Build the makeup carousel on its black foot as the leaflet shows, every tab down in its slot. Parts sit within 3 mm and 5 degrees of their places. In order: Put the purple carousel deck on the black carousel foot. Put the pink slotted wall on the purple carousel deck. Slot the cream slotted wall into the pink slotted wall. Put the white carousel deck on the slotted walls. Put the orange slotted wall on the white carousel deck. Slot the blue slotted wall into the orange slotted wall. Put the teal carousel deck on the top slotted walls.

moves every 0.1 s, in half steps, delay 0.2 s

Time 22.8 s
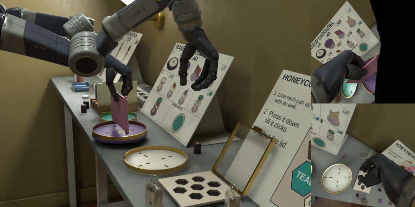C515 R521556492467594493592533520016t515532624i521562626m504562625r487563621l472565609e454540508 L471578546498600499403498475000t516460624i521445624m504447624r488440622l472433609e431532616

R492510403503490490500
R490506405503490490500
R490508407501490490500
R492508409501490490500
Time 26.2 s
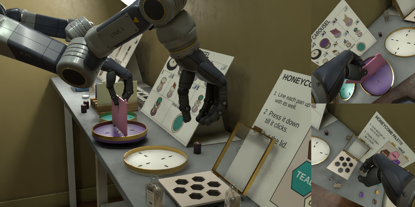C515 R519562441484599494591517537016t515532624i521562626m504562625r487563621l472565609e456541478 L472581546497600497402496479000t515461624i521445624m504447624r488440622l472433609e429534619

L496488504t501481492m500504497
L498484502
R496496502 L498488502t499498499i500508497m500504498
Lt499497499m501507497
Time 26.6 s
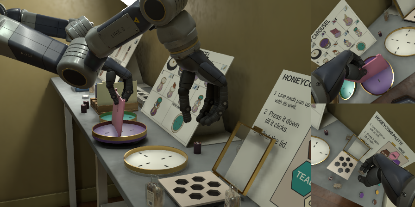C515 R519562441484599494591517537016t515532624i521562626m504562625r487563621l472565609e456541478 L471580546496600497402495479000t514458623i521444625m504445625r488440622l472433609e429534619

Lt500495498i500509496m501508496
Lt501490497i499509496m501508496
L498496502t502485495m500508495
L494480503500496498500t502483494m500508496
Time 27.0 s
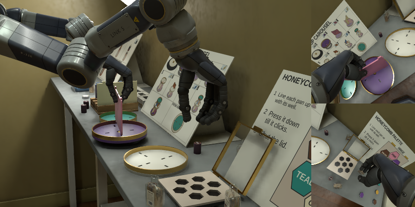C515 R519561441484599494591517537016t515532624i521562626m504562625r487563621l472565609e456541478 L471579546496600497402496479000t514461624i521447624m504447624r488440622l472433609e429534619

L491462507501490494500e504480500
L494456503499486490500e506476495
L498464500499486488500
L500500496499488490500
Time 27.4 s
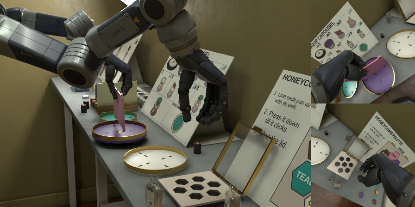C515 R519561441484599494591517537016t515532624i521562626m504562625r487563621l472565609e456541478 L471575547498600497403498475000t514461624i521447624m504448624r488440622l472433609e430531619

L500532496499492494500
L498544500498496496500
L496536502
L496520502
